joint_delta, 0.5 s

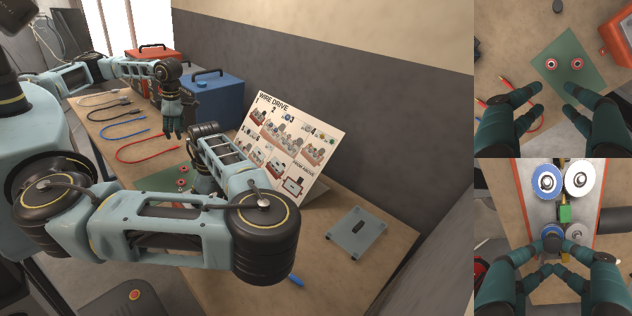R joints 98 54 -101 129 -92 91 -101, 363 -189 943, 1 -14 -99, 100 -8 2, 20, tips 18 -18 131, 19 18 131, -19 6 127, -19 -6 127. L joints 91 45 -82 110 -87 97 -65, 438 150 1002, 0 0 -100, -64 -77 0, 28, tips 19 22 131, 19 -22 131, -19 -21 131, -19 22 131. Torso joints 687. Base. Camera 92 -562 1456, 55 60 -58, 76 -65 6

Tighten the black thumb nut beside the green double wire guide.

R494495507486533506760485t500510497i498485495m500496498r500504498 L500499500498500500499501t500500500i500499500m500500499r500499500 B500500500
